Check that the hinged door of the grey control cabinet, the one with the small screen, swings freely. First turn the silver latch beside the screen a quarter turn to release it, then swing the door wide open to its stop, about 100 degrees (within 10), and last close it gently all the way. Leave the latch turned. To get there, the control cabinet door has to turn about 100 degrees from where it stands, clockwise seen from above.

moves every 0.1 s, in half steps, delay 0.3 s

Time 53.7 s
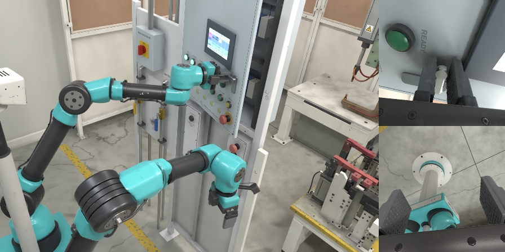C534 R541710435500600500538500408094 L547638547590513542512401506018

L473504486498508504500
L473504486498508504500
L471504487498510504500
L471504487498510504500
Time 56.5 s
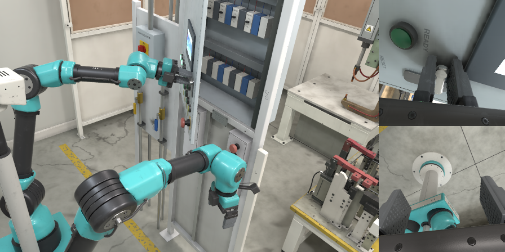C534 R541710435500600500538500408094 L510639536598521505521402501018

L482500500501504502500
L479500500501506502500
L479500500
L479500500500504503500
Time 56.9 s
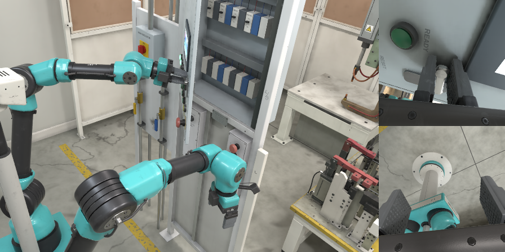C534 R541710435500600500538500408094 L505639536598521502521402501018

L479500500500506503500
L476500499498506501500
L476500499500504500500
L476500499501504502500
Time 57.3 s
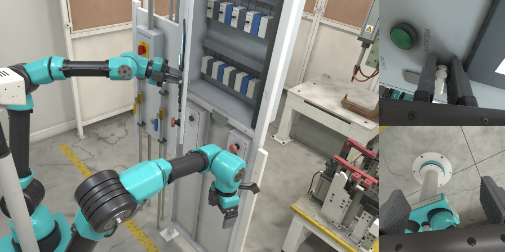C534 R541710435500600500538500408094 L501639536598521499521402500018

L474500501501506502500
L474500501500506500500
L476500502498506501500
L476500502498506501500
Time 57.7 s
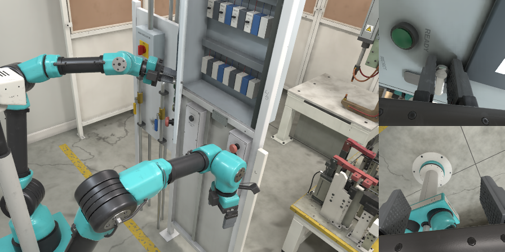C534 R541710435500600500538500408094 L495639536598521494521402499018

L476500502501504502500
L476500502501504502500
L478500502500504500500
L481500503500504500500
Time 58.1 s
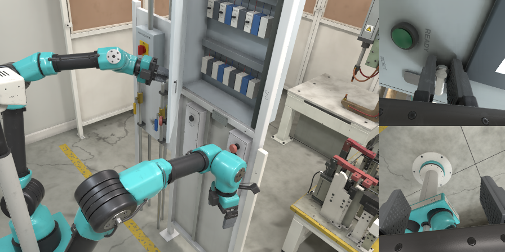C534 R541710435500600500538500408094 L490639536597521490521402498018

L488500502
L493500501
L496500501498500501500
hold
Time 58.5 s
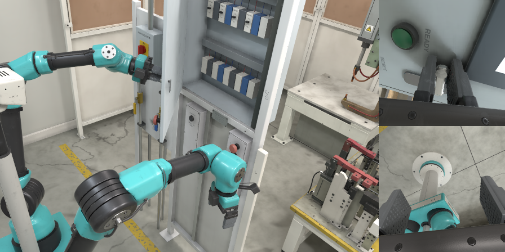C534 R541710435500600500538500408094 L486639537597521487521402496018

hold
L496498501
L491498502500502500500
L484498503
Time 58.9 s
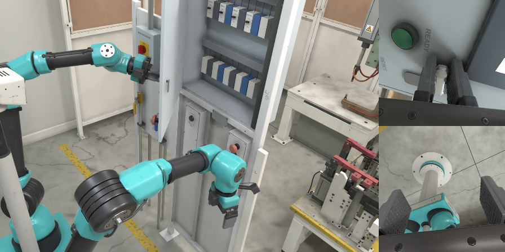C534 R541710435500600500538500408094 L485639537597521487521402497018

L480498504500504500500
L473498505500506500500
L467498507500506500500
L464498510500506500500
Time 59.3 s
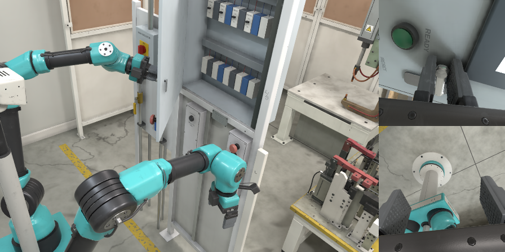C534 R541710435500600500538500408094 L482639538597521484520402496018

L461498509500506500500
L462498511500506500500
L461498512500506500500
L462498514499506498500
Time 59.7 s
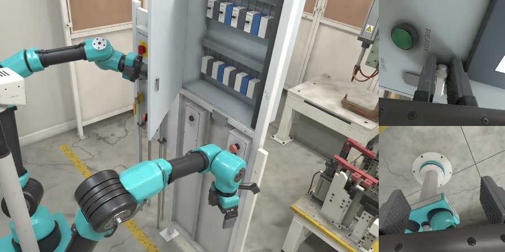C534 R541710435500600500538500408094 L475639539596521480520402494018

L462498514499506498500
L463498515500506500500
L463498515500506500500
L463498518499506498500
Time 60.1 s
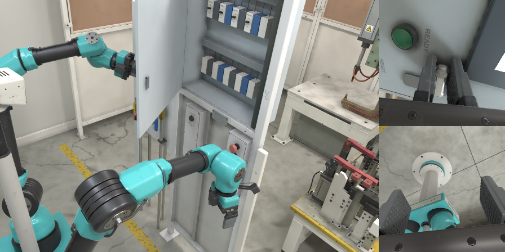C534 R541710435500600500538500408094 L465639542595520474518402493018

L463498518500506497500
L466498518502506499500
L467498520500506500500
L467498520499506498500
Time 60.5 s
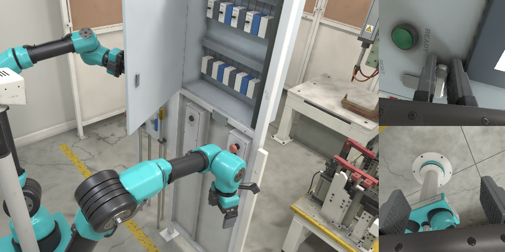C534 R541710435500600500538500408094 L458639545593519470517402492018

L465498521499506498500
L468498521500506500500
L468498521500506500500
L468500521499506498500
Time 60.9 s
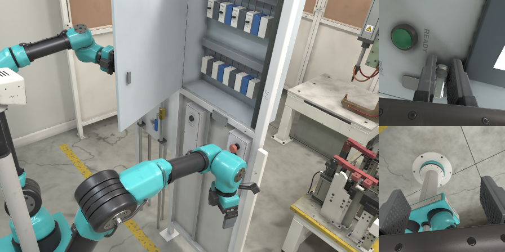C534 R541710435500600500538500408094 L450639549592518464515402490018

L467500523499506498500
L470500523500506500500
L471500524500506500500
L471500524500506500500
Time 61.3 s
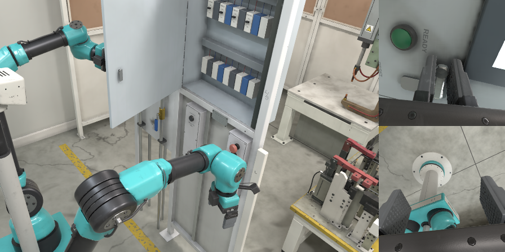C534 R541710435500600500538500408094 L442638555590516459513401490018

L472502526500506500500
L472500526498508501500
L472500526498508501500
L474500525500506500500
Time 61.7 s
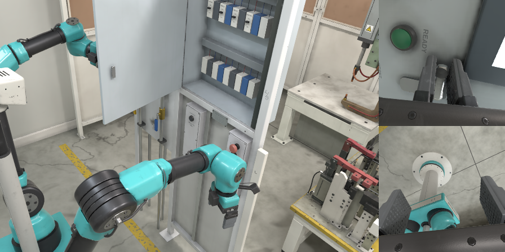C534 R541710435500600500538500408094 L436638560588516455512401489018

L475500526500506500500
L475500529500508500500
L475500529500508500500
L476500528500506500500
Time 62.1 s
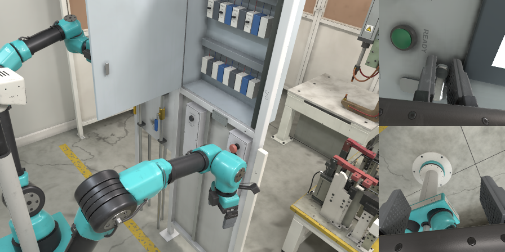C534 R541710435500600500538500408094 L430638565585515449511401489018

L479500525500506500500
L482500523500506500500
L487500519500506500500
L492500512
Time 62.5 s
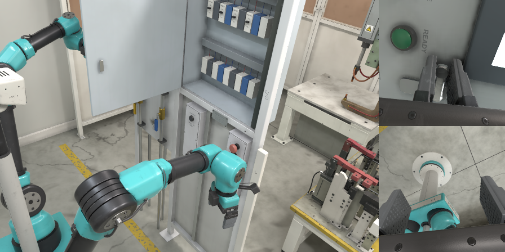C534 R541710435500600500538500408094 L424638572581515444509401488018

L495500507500502500500
L498500504
hold
hold
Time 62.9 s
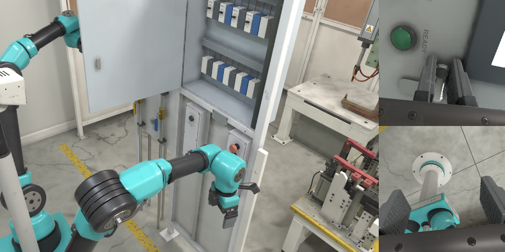C534 R541710435500600500538500408094 L421638575579514441509401488018

L500500500
L498500501
L498500504
L497500505
L495500507500502503500
L495500509
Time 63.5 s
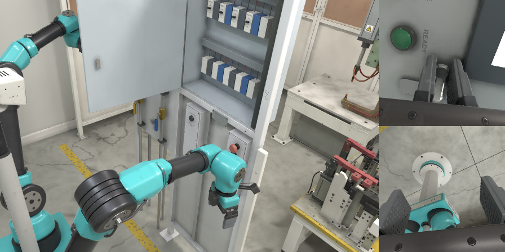C534 R541710435500600500538500408094 L421638576579514440509401488018

L495498509500502500500
L495498509500502500500
L496498508500502500500
L495500509
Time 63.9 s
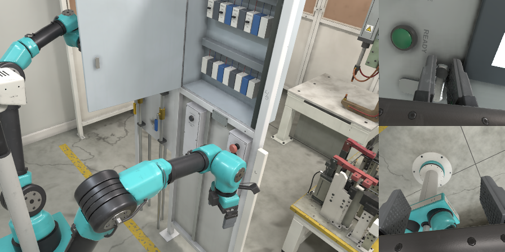C534 R541710435500600500538500408094 L420638577578515439509401488018

L495500509500502500500
L496500508
L503498497
L505498493
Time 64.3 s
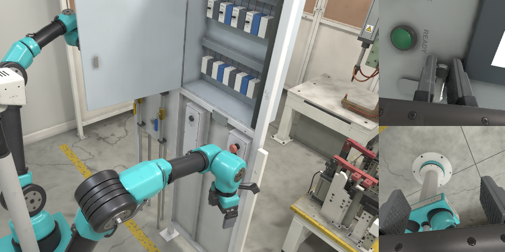C534 R541710435500600500538500408094 L419638579577514437508401488018

hold
hold
hold
hold
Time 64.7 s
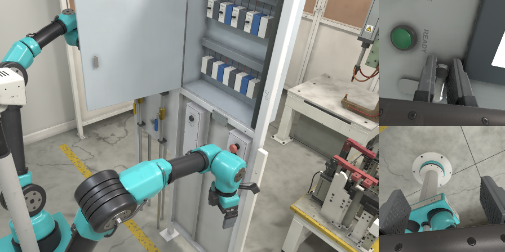C534 R541710435500600500538500408094 L419638579576514437508401488018

L500500500
L500500503
L498500504
L497500505501502502500
L495500507
L496500508500502500500
L496500508
L496500508500502500500
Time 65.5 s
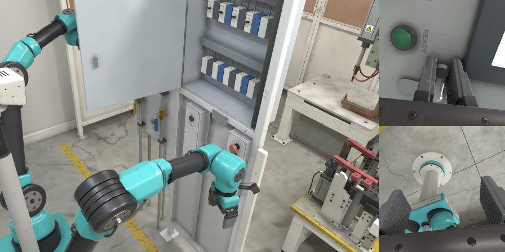C534 R541710435500600500538500408094 L418638580576514436509401488018

L497500505
L497500505
L497500505501502502500
L498500507
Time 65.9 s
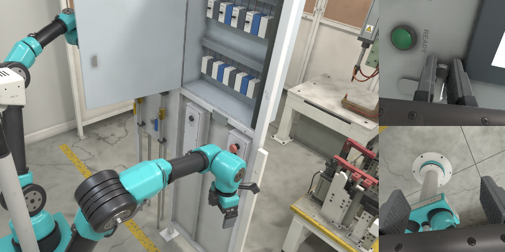C534 R541710435500600500538500408094 L417638581575514435508401488018

L498500504
L500500503
L500500503500500500500
L498500504
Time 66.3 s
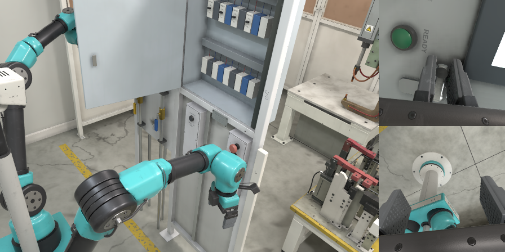C534 R541710435500600500538500408094 L417638582574515434508401487018

hold
L500500503
L498500504500502500500
hold
